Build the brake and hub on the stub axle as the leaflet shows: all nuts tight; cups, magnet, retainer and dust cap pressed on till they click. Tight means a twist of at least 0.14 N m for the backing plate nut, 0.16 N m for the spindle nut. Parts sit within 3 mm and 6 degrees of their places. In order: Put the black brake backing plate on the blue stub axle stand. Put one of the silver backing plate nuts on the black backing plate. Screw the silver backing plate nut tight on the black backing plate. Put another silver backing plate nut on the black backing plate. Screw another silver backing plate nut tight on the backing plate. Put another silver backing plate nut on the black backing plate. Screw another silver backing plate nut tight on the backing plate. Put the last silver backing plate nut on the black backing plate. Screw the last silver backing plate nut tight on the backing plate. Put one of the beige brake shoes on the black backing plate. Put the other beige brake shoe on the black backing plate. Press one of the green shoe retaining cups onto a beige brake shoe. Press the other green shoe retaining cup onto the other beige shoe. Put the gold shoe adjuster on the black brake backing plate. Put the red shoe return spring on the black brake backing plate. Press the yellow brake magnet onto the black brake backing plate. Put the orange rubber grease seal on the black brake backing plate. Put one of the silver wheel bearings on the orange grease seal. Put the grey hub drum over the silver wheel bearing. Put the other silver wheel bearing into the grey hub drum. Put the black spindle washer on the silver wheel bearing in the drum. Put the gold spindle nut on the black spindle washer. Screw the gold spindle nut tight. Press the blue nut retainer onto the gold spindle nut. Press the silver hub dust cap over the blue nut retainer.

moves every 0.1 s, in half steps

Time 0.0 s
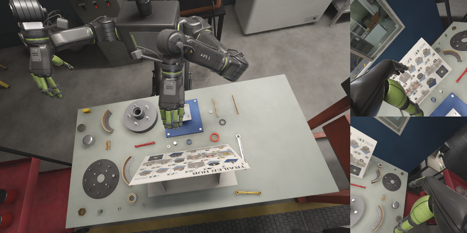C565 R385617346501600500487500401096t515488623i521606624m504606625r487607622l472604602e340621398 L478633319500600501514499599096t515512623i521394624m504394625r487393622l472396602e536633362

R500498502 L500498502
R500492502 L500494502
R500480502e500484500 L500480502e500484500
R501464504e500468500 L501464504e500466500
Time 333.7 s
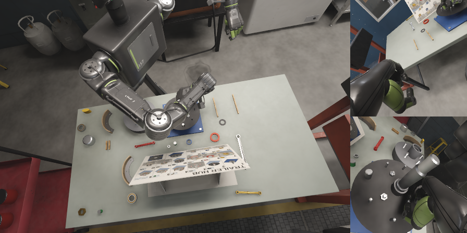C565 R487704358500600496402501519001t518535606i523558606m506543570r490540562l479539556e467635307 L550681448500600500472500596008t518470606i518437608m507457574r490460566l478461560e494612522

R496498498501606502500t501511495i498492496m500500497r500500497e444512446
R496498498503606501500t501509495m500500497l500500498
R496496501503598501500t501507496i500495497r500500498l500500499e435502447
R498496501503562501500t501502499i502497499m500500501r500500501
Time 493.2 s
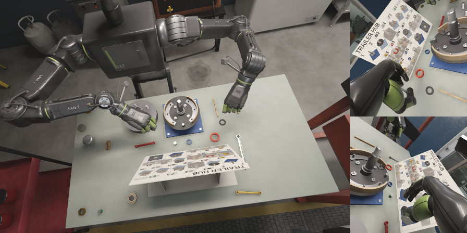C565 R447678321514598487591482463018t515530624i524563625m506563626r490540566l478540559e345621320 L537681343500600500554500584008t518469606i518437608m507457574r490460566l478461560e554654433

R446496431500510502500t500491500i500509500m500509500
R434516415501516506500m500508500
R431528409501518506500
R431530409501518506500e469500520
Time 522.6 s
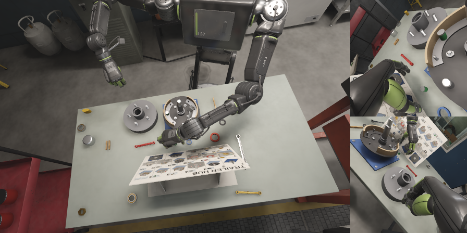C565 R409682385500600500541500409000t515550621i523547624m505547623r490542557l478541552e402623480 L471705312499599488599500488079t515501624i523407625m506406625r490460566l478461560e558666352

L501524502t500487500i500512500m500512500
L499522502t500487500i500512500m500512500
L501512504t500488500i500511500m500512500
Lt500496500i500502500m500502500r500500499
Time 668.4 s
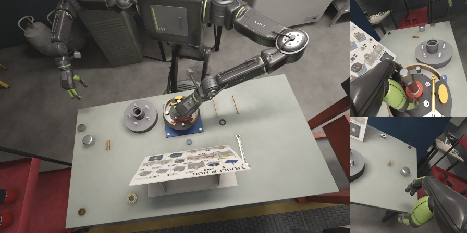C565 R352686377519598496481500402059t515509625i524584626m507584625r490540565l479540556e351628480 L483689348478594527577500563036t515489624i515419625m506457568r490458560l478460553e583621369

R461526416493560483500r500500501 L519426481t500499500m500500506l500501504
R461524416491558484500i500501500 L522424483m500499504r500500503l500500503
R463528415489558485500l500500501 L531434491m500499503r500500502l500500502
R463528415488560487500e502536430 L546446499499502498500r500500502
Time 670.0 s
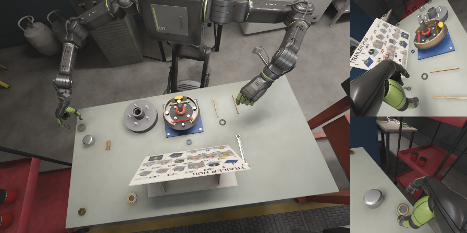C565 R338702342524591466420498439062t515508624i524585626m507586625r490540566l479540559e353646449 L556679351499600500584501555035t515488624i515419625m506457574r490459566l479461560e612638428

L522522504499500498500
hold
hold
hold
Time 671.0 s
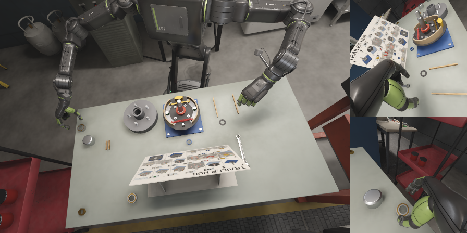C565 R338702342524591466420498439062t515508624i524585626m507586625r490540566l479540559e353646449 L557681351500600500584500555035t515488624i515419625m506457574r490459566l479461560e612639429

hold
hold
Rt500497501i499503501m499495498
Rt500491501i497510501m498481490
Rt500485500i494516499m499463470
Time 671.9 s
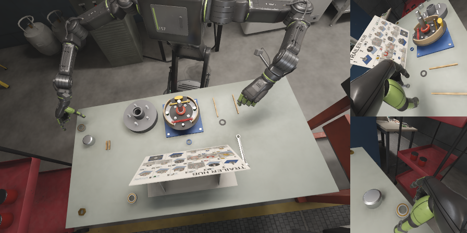C565 R337702342524591466420498439070t515489623i516605624m506544577r490540566l479540559e353646449 L557681351500600500584500555035t515488624i515419625m506457574r490459566l479461560e612639429

Rt500499500
hold
hold
R501508504t500512502i499482502
R501520504t500513502
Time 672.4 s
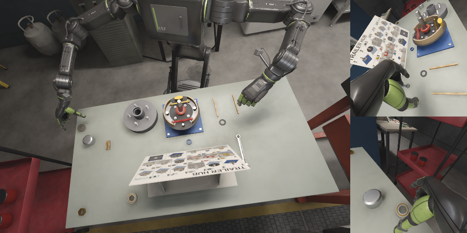C565 R337703342524591466420498439067t515490623i515601625m506543574r490540566l479540559e353646449 L557681351500600500584500555035t515488624i515419625m506457574r490459566l479461560e612639429

R501526504t500514501i500485501
R501526502i500496500
R501524502i500498500
R501522504t500503498
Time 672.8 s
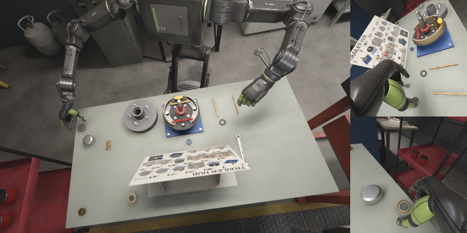C565 R338709342524591466421498439045t515504625i515586626m506543574r490540566l479540559e354649448 L557681351500600500584500555035t515488624i515419625m506457574r490459566l479461560e612639429

R501514504t500501500i500493500
R501502502501500502500t501518500i502478498m500500497r500501498l500500498
Rt500506500i500496500m500500499r500501500l500499500
Rt500499499i500509500m500500501r500500501
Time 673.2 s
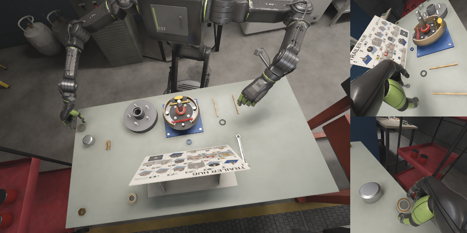C565 R338711342523591467420498439027t515516625i516572625m506543572r490540565l479539558e354650448 L557681351500600500584500555035t515488624i515419625m506457574r490459566l479461560e612639429

hold
Rt500495500
R501500502
R501506497
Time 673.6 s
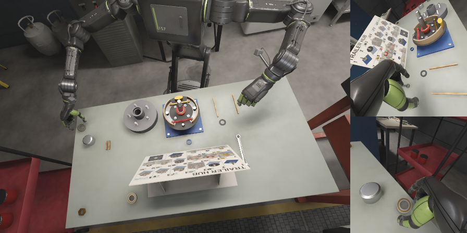C565 R338711342523591467420498439041t515508624i515586625m506543574r490540566l479539559e354650448 L557681351500600500584500555035t515488624i515419625m506457574r490459566l479461560e612639429

R501514496
R501522497
R500526500
R501522502
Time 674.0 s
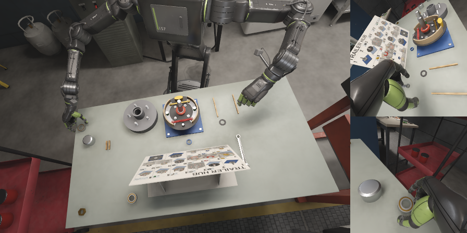C565 R338716341523591467420498439041t515508625i515586625m506543574r490540566l479539559e355652446 L557681351500600500584500555035t515488624i515419625m506457574r490459566l479461560e612639429

R499512503
R499508503
R501508502
hold
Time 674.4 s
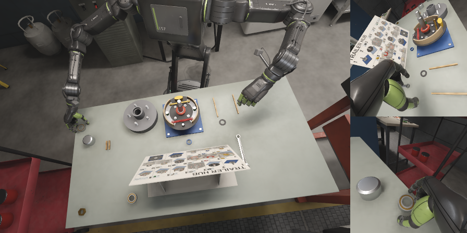C565 R338718341523591467420498439042t515508625i515586625m506543574r490540566l479539559e356653446 L557681351500600500584500555035t515488624i515419625m506457574r490459566l479461560e612639429

hold
hold
R501498502t500506500i500495500
R501494502
Ri500495500
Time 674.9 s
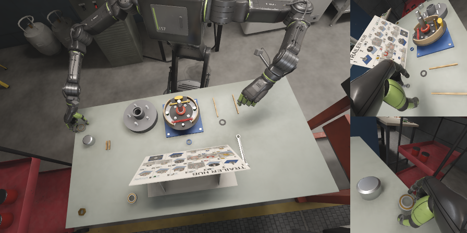C565 R338718341523591467421498439036t516512625i515582625m506543574r490540566l479539559e356653446 L557681351500600500584500555035t515488624i515419625m506457574r490459566l479461560e612639429

Rt500503500i500495500
Rt500503500i500495500
R501496502i500495500
Rt500504500i500495500
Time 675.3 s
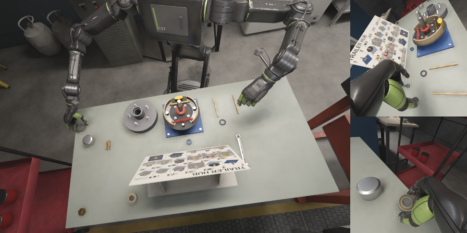C565 R338718341523591467420498439029t515515625i515577626m506543574r490540566l479539559e355653446 L557681351500600500584500555035t515488624i515419625m506457574r490459566l479461560e612639429

Rt500504500i500495500
Rt500504500i500495500
Rt500502500i500497500
Rt500507499i500493499m500500498r500501498l500501499
Rt500512498i501488498m500500497r500500497l501500497
Rt500513498i501487497m500500497r500500497l501500497
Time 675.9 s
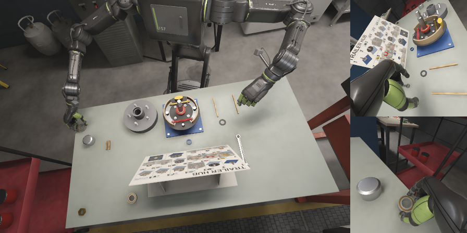C565 R338718341523591467420498439025t515518625i515573626m506544573r490540565l479539558e355653446 L557681351500600500584500555035t515488624i515419625m506457574r490459566l479461560e612639429

Rt501515498i502485497m500500497r500500497l501501497
Rt501515497m500500497r500500497l501500497
Rm500500497r500500497l500500498
Ri501486497m500500497r500500497l500500498
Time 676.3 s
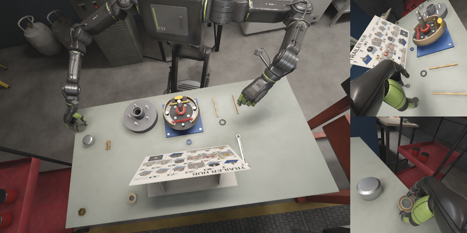C565 R338718341523591467420498439024t515519624i516573626m506544568r490540560l479539554e355653446 L557681351500600500584500555035t515488624i515419625m506457574r490459566l479461560e612639429

hold
Rm500500497r500501497l500501498
R499492503
R499486503m500500497l500501498
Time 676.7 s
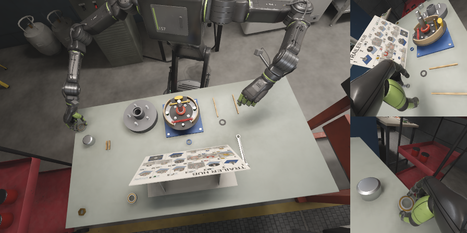C565 R338717341523591467420498439024t515519624i515573626m506544565r490541557l479540552e355653446 L557681351500600500584500555035t515488624i515419625m506457574r490459566l479461560e612639429

R501480502m500501498r499501499l500501499
R501478502
R500474500
R500470500m500501499r500502499
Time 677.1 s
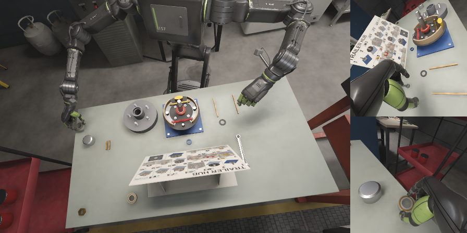C565 R338713341523591467420498439024t515519624i515573625m506545563r490542557l478541551e355651447 L557681351500600500584500555035t515488624i515419625m506457574r490459566l479461560e612639429

R501466502
R501466502
R501478502
hold
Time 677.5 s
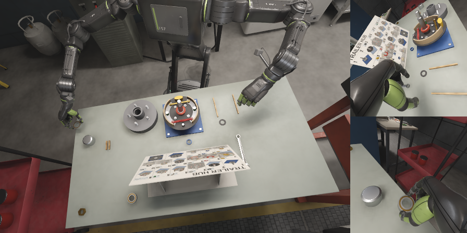C565 R338708341523591467420498439025t515519624i515573625m506545563r490543556l478541551e354649448 L557681351500600500584500555035t515488624i515419625m506457574r490459566l479461560e612639429

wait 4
B500500501
hold
hold
hold
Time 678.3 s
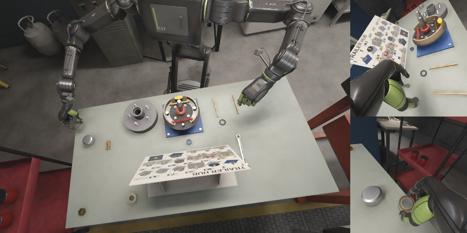C565 R338708341523591467421498439025t515519624i515573625m506545563r490543556l478541551e354649447 L558681351500600500583500555035t515488624i515419625m506457574r490459566l479461560e612639430

R520476502t500516497i502483496
R543454504500498500500t500517497
R573448505500494500500
R599454507500490500500
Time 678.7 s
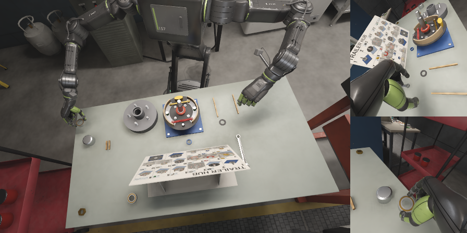C565 R349699342524591467422498437025t514519624i514572625m506545563r490543556l478541551e353647449 L557681352500600500583500555035t515488624i515419625m506457574r490459566l479461560e612639430

R612458505500486500500
R615462507500486500500
R615464507500486500500e502496485
R615464507499488498500e502498480
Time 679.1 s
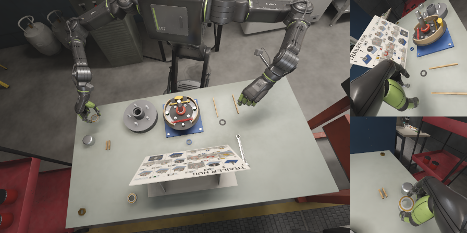C565 R374692343526592470429497430025t514519624i514572625m506545563r490543556l478541551e353647449 L558681351500600500583500555035t515488624i515419625m506457574r490459566l479461560e612639430

R614464505499488498500e506504471
R615464507499486498500e510508464
R613464507500486500500e514508456
R613464507500486500500e518510449
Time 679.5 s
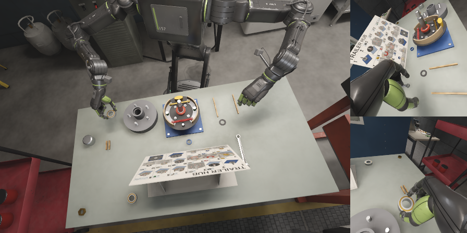C565 R399684345529591472436497423025t514519624i514572625m506545563r490543556l478541551e355648441 L558681351500600500583500555035t515488624i515419625m506457574r490459566l479461560e612639430

R612464505502486499500e521508439
R613464507501488498500e528510433
R613464507499488498500e536506426
R613464507500486500500e541502423
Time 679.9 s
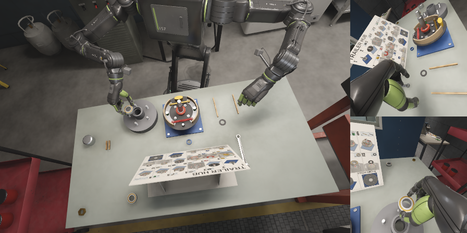C565 R424677346532591475443497418025t514519624i514572625m506545563r490543556l478541551e361650427 L558681351500600500583500555035t515488624i515419625m506457574r490459566l479461560e612639430

R613464507500486500500e550498418
R613464507500488500500
R613464507500488500500
R613464507501486498500
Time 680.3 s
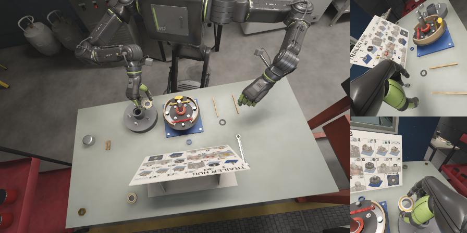C565 R449670348534592478452497413025t514519624i514572625m506545563r490543556l478541551e374650410 L558681351500600500583500555035t515488624i515419625m506457574r490459566l479461560e612639430

R611464508501486498500e576486427
R611464508499488498500e581476429
R605470508498488501500e579472438
R597478508500488500500e570462449
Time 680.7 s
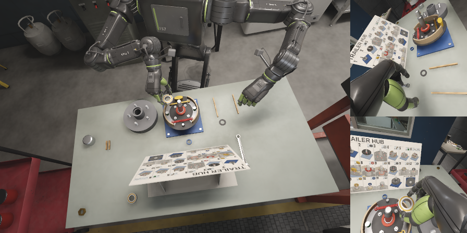C565 R472664349535592482460497408025t514519624i514572625m506545563r490543556l478541551e391645395 L558681351500600500583500555035t515488624i515419625m506457574r490459566l479461560e612639430

R574494509e552468465
R546510507t502517497i503483496e536492481
R520512504
hold
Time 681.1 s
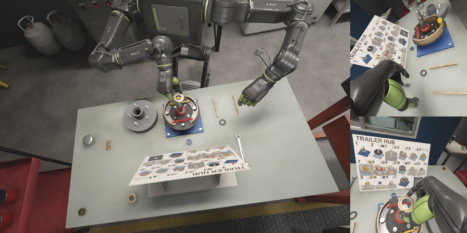C565 R481665350536592482461497408025t515519624i515572625m506545563r490543556l478541551e400642390 L558681351500600500584500555035t515488624i515419625m506457574r490459566l479461560e612639430

hold
hold
hold
hold
R499516502
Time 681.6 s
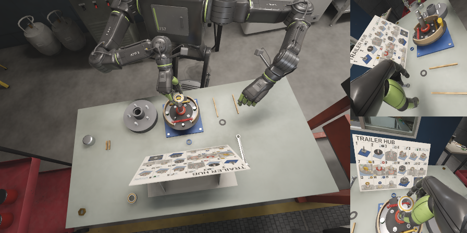C565 R481665350536592482461497408025t515519624i515572625m506545563r490543556l478541551e400642390 L558681351499600500583500555035t515488624i515419625m506457574r490459566l479461560e612639430

R497536503
R494544502501500502500
R495542504
R497528503
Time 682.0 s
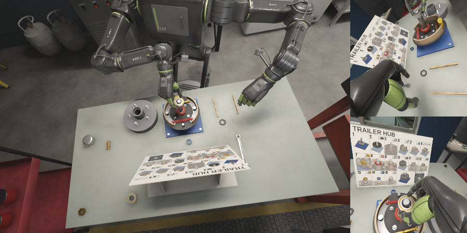C565 R481675350535592483462498408025t515519624i515572625m506545563r490543556l478541551e399647392 L558681351500600500583500555035t515488624i515419625m506457574r490459566l479461560e612639430

R499514502
R499508502
R499508502
hold
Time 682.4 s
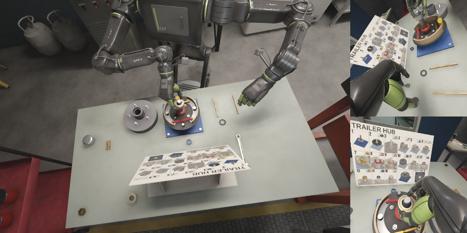C565 R481677350535592483462498408025t515519624i515572625m506545563r490543556l478541551e398649392 L558681351500600500583500555035t515488624i515419625m506457574r490459566l479461560e612639430

hold
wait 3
R497498503
hold
hold
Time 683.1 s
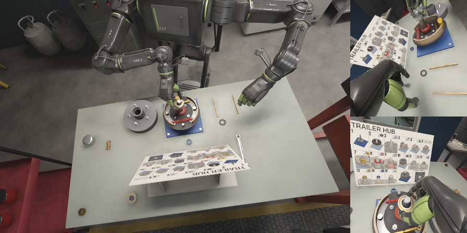C565 R481677350535592483462498408025t515519625i515572625m506545563r490543556l478541551e398650393 L558681351500600500583500555035t515488624i515419625m506457574r490459566l479461560e612639430

R497496503
hold
R497500503
R497514505
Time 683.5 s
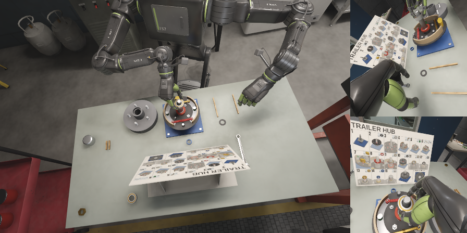C565 R481678350535592483462498408025t516519625i516572625m506545563r490543556l478541551e398650393 L558681351499600500583500555035t515488624i515419625m506457574r490459566l479461560e612639430

R497528505
R499536502e497512505
R497538503
R497536505
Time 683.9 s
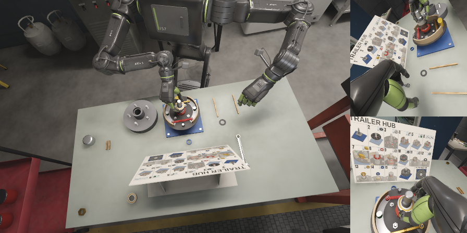C565 R481685350535592483462497408024t517519625i516572625m506545563r490543556l478541551e398653394 L558681351499600500583500555035t515488624i515419625m506457574r490459566l479461560e612639430

R497536505
R497528503
R497518503
R499512504
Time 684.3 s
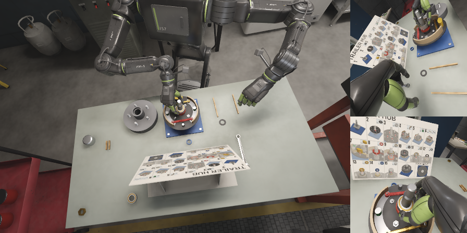C565 R481691350535592483462498408024t517519625i516572625m506545563r490543556l478541551e397656396 L558681351500600500584500555035t515488624i515419625m506457574r490459566l479461560e612639430

R499510502
R497506503
hold
hold
R499500502t499513498i501487498
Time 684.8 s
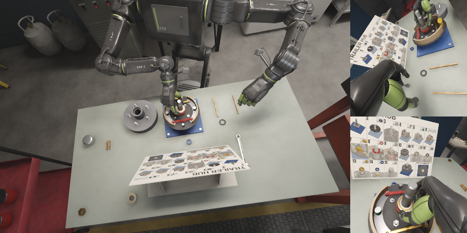C565 R481692350536592482462497408024t517519625i516572625m506545563r490543556l478541551e397657396 L558681351499600500583500555035t515488624i515419625m506457574r490459566l479461560e612639430

R497498503t499504499i500496499
R497496503t500499500i500501500
R499492502t500497500i500503500
R499484504t500495500i500505500
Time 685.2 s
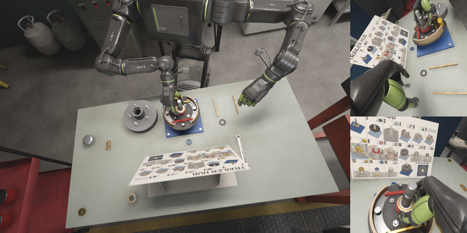C565 R481692350535592483462498408028t517517625i516574626m506545563r490543556l478541551e397657396 L558681351500600500583500555035t515488624i515419625m506457574r490459566l479461560e612639429

R497474505t499496500i500506500m500499505r500498503l500499502
R488454508t499498500i500503500m500498507r500497504l501498505e492476494
R477436513t499500500m500498507r500499505l500499504e484464495
R469430516t499501500m500500506r500499503e476458497
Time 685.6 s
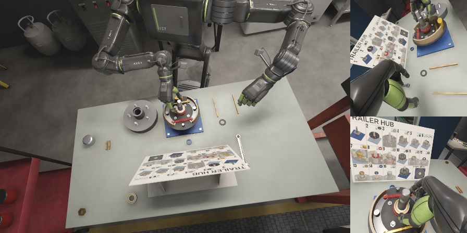C565 R478683351535592483461497408032t516513625i516579626m506543569r490541560l478540555e395652395 L558681351499600500584500555035t515488624i515419625m506457574r490459566l479461560e612639430

R467430516m500500505r500500502l500500502
R462444512r500500502
R452464508501502504500t500494500i500506500r500500502
R430486505505508511500t500490500i500511500r500500502l501500502
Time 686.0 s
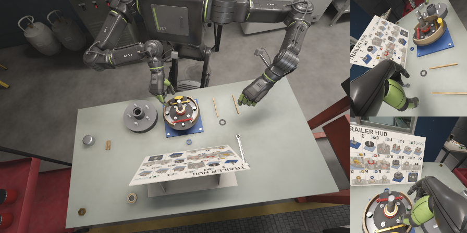C565 R470671353534592483461497408033t515513625i516580626m506543574r490541563l478539557e389646396 L558681351499600500583500555035t515488624i515419625m506457574r490459566l479461560e612639430

R409500505512512519500r500500502
R399510506515514523500r500500502e458474526
R399516506514514525500r500500502l500500501
R399518504514514525500
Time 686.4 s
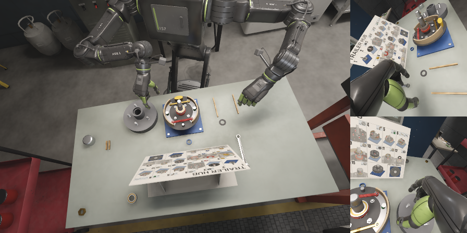C565 R449673354518598489452499412047t515504625i516590626m506543574r490540565l479539559e379641402 L558681351499600500583500555035t515488624i515419625m506457574r490459566l479461560e612639430

R401518505516514524500
R408522505515514521500
R418526504514512517500e474490525
R440530504507506510500
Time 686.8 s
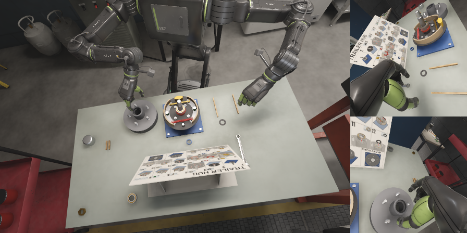C565 R428679355502600499444500417047t515504625i516590626m506543574r490541566l479539559e372639408 L558681351500600500583500555035t515488624i515419625m506457574r490459566l479461560e612639430

R463528503502502506500
R482518503
R494506502500500500500
hold
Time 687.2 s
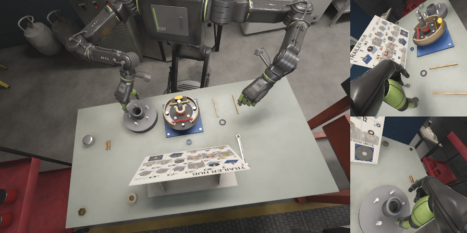C565 R423683355500600500443500418047t515504625i516590626m506543574r490541566l479539559e369640411 L558681351499600500583500555035t515488624i515419625m506457574r490459566l479461560e612639430

hold
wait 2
Rt500499500i500501500m500500501
Rt500496500i502505500m499501512
Rt500490500i505511500m499513534
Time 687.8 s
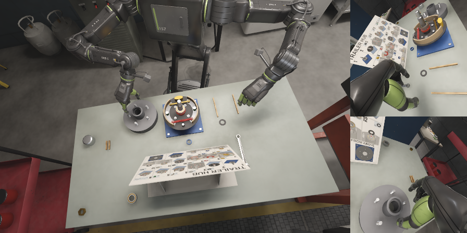C565 R423683355500600500443500418051t515501625i517593626m506543582r490541566l479539559e369641411 L558681351500600500583500555035t515488624i515419625m506457574r490459566l479461560e612639430

Rt500487499i506513499m499544547
Rt500489498i506510498m501558536
Ri504505499m501541515
Rt500497499m501524501
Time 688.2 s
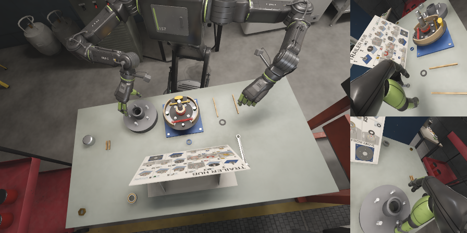C565 R424683355500600500443500418096t515489623i524606624m506598626r490541566l479539559e369641411 L558681351500600500583500555035t515488624i515419625m506457574r490459566l479461560e612639430

hold
hold
Rm500502500
R499500504t500512501i500493501m500492500
R499510504t500516501i500488501m500488500
